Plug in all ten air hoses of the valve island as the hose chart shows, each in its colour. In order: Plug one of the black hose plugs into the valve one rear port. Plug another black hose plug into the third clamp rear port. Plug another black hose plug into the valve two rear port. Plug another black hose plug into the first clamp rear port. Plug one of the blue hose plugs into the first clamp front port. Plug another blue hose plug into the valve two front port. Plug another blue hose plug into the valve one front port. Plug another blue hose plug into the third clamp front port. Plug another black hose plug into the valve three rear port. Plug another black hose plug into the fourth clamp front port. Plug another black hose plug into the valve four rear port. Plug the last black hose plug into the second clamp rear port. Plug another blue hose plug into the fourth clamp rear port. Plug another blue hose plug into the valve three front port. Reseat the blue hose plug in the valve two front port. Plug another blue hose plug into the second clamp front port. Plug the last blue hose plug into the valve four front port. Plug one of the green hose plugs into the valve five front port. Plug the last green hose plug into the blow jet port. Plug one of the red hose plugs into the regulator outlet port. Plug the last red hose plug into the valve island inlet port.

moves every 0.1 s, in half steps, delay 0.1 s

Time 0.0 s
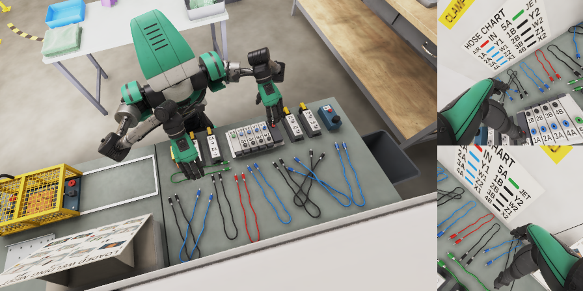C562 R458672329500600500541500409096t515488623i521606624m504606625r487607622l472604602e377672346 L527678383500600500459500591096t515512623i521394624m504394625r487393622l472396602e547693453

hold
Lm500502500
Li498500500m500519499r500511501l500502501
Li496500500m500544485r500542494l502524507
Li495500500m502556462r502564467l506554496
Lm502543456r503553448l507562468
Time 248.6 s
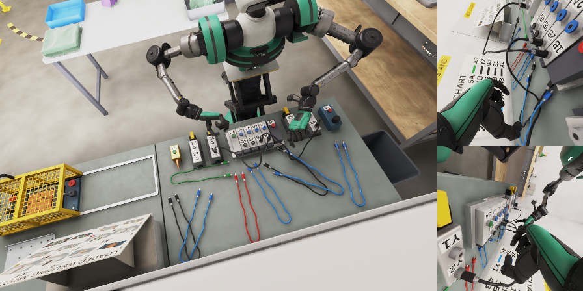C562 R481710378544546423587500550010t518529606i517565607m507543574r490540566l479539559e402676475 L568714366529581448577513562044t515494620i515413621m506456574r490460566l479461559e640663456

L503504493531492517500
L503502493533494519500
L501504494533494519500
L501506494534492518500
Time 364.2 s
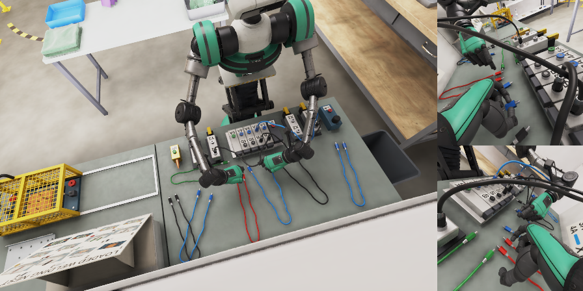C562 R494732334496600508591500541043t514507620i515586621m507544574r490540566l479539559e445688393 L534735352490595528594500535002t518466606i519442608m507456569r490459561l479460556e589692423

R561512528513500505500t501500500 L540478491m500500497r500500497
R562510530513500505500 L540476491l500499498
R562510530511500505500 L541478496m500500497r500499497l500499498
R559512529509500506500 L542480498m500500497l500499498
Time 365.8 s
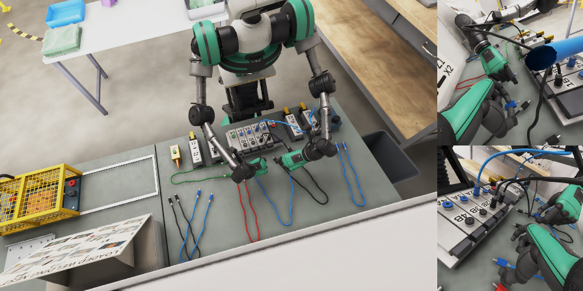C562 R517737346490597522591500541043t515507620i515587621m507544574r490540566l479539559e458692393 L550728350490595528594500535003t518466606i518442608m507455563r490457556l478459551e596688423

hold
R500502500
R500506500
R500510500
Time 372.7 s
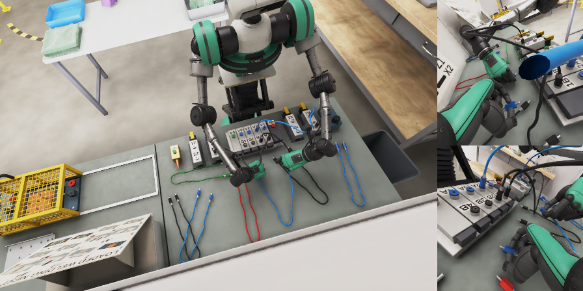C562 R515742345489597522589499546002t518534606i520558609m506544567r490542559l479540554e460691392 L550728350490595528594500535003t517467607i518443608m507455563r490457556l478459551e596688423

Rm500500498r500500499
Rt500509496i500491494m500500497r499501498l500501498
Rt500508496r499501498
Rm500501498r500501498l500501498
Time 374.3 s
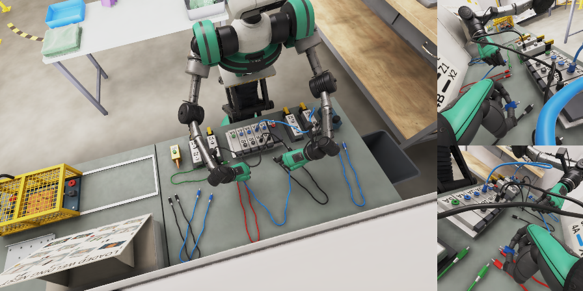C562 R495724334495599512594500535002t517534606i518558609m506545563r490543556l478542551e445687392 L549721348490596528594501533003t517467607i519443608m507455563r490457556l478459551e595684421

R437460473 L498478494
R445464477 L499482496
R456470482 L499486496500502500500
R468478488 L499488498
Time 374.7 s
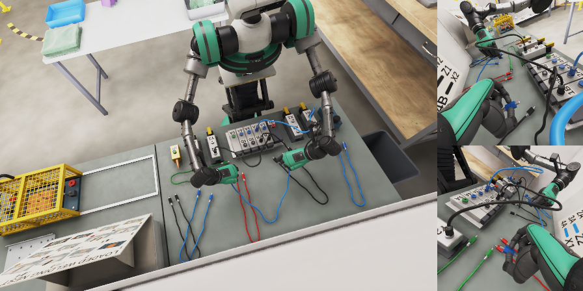C562 R484718329496599512594500534002t518534607i518558609m506545563r490543556l478542551e442682390 L549717347490596528594501533003t517467607i519443608m507455563r490457556l478459551e594683419

R478484493 L499492498
R489494498
hold
hold
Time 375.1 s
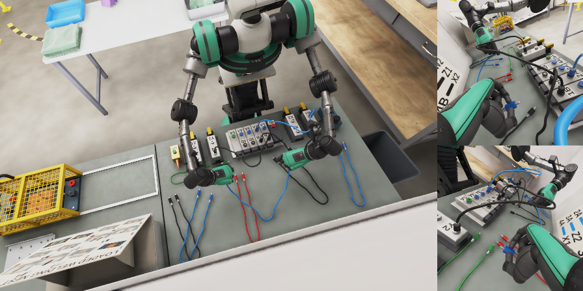C562 R481716328496599512594500534002t518534607i518558609m506545563r490543556l478542551e441680390 L549716347490596528595501533003t517467607i519443608m507455563r490457556l478459551e594682419

L500498500
R500492500 L500492500
R498478501e504484502 L498478501499500498500e494482502
R498462501e509468506 L498462501e486464505
R501448502497500499500e512452506 L499448503e482450505
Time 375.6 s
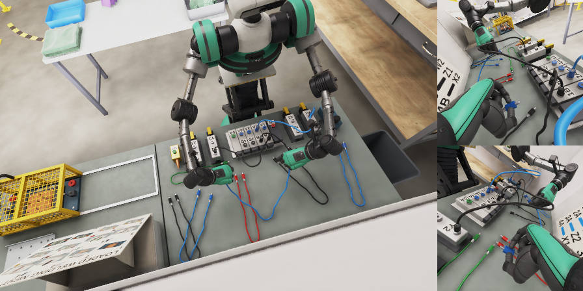C562 R481712328496599511594500534002t518534607i518558609m506545563r490543556l478542551e442677390 L549712346490596527595500533003t517467607i519443608m507455563r490457556l478459551e593679419

R501442504e513448505 L501444504e481448504
R501444502e512448504 L501444502e483446504
R500452500i502491494e511448502 L499450498e485448503
R500462500e509452503 L502462499e488452504
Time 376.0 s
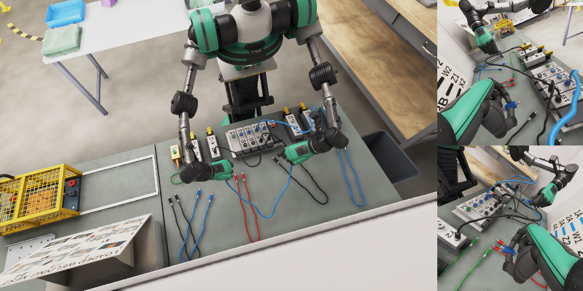C562 R481701329496599510594500534002t518534607i518558609m506545563r490543556l478542551e444667391 L549701347490596527594500533003t517467607i519443608m507455563r490457556l478459551e590668419

R500460500e509452503 L500460500e488452504
R500458500e509450503 L498456501t502492497e488450504
R500454500e511448502 L498454501e487450502
R500456500e509450503 L501458502e488450504
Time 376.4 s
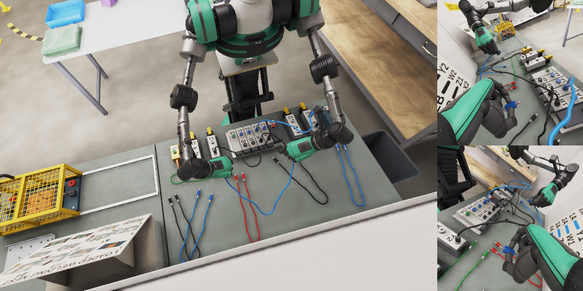C562 R481693328496599511594501534002t518534607i519557608m506545563r490543556l478542551e446659391 L549693347490596527595500533003t517467607i519443608m507455563r490457556l478459551e588660420

R501456502e509450503 L500458500e487450502
R500460500e509450503 L500460500e487450502
R500468500e511452502 L500466500e487452502
R500482500 L500480500
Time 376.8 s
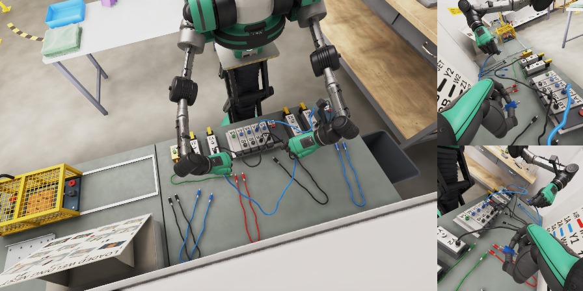C562 R481684328496599511594501534002t518534607i519557608m506545563r490543556l478542551e448647392 L549684347490596527595500533003t518467607i519443608m507455563r490457556l478459551e585648420

hold
R498502501501502502500
hold
R499494498500500500500
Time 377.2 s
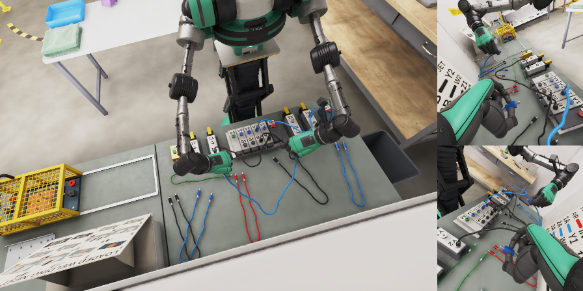C562 R481684329495599511594501533002t518534607i519557608m506545563r490543556l478542551e448646392 L549684347491596527595500533003t518467607i519443608m507455563r490457556l478459551e584647420

hold
R501498502
hold
hold
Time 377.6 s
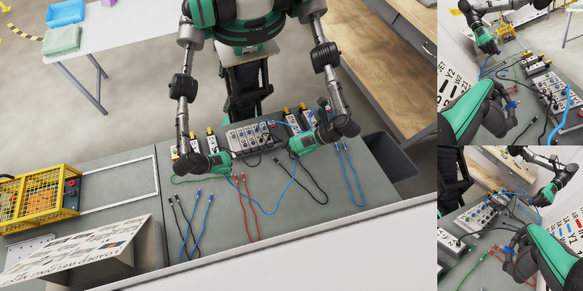C562 R481683329495599511594501534002t518534607i519557608m506545563r490543556l478542551e449646392 L549684347491596527595500533003t518467607i519443608m507455563r490457556l478459551e584647420

hold
hold
hold
hold
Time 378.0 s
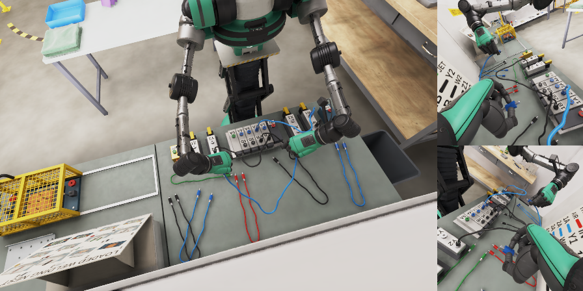C562 R481683328495599511594501534002t518534607i519557608m506545563r490543556l478542551e449646392 L549684347491596527595500533003t518467607i519443608m507455563r490457556l478459551e584647420

hold
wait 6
R499496503494506502500 L501498502495496496500
R499496503488512504500 L501496502490494492500t501492496i501508495
R499496503480518506500 L501496504484492487500e527528525
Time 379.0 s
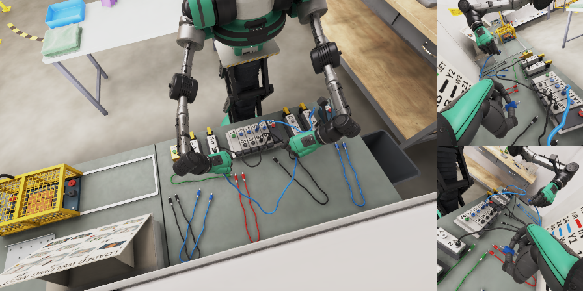C562 R481683328495599509595502531002t518534607i519557608m506545563r490543556l478542551e446648394 L549684347492596525594499534003t518467607i519443608m507455563r490457556l478459551e585649422

R499496503477522509500 L497492507479490483500
R499496506475526510500 L497494507476488483500
R499496506474526508500 L497494507476488483500
R501496504472524509500 L499496506475488481500e531520527
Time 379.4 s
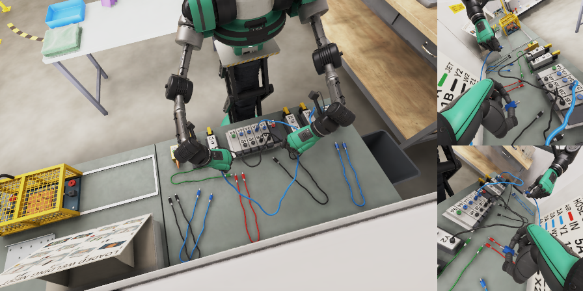C562 R480683329489599494598512515002t518534607i519557608m506545563r490543556l478542551e439656401 L549683347501599511591494541003t518467607i518443608m507455563r490457556l478459551e591655428

R499498503472524509500 L498496504476488480500
R501498504472526509500 L498496504476488483500
R501498504472526509500e481530535 L497498507476488483500
R502498506474524508500 L499496506475488481500
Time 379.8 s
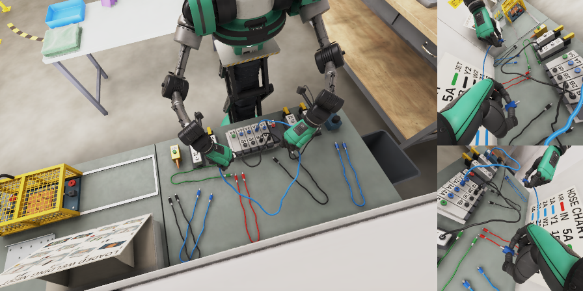C562 R480682329480595478598519495002t518534607i519557608m506545563r490543556l478542551e434661408 L549682347514599494586491550003t518467607i518443608m507455563r490457556l478459551e596659432

R501498504474524508500 L497498507476488480500
R499498503472526509500 L498496504477488482500
R501500504472526509500 L496498505476488483500
R502500506474524511500 L498498504475488481500
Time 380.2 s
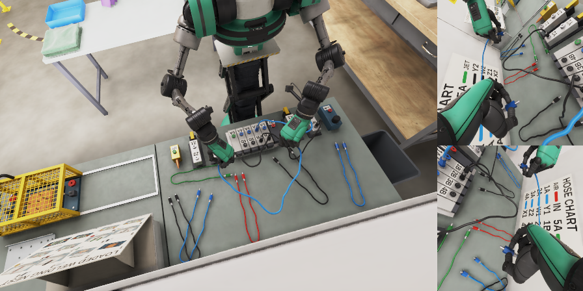C562 R480682329469589465594522474003t518533607i519557608m506545563r490543556l478542551e431665415 L549681348528594480580488559003t518467607i518443608m507455563r490457556l478459551e598661436

R503500505474524511500 L498498504475488481500
R502500503472524509500 L498500504475488481500
R502502503472526509500 L498502504476488480500
R501502504472526509500 L498502504476488480500
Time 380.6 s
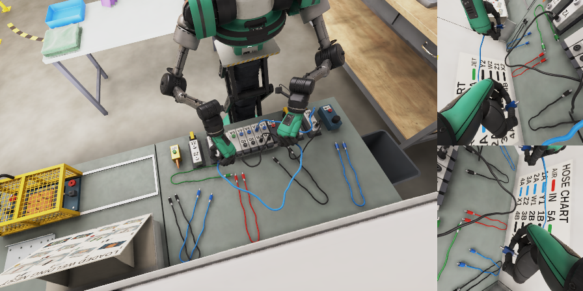C562 R480682329457579456586522454003t518533607i519557608m506545563r490543556l478542551e430668419 L549681348542585467573489567003t518467607i518443608m507455563r490457556l478459551e599664439

R502502503474526511500t500509495 L498500504476488483500
R502502503474524511500t500508496i501492495 L499502503476488483500
R503502505474524511500t501510495i502490494 L499502503475488481500
R502502503472522509500t501509496i502491495r499500499 L498502504476488480500
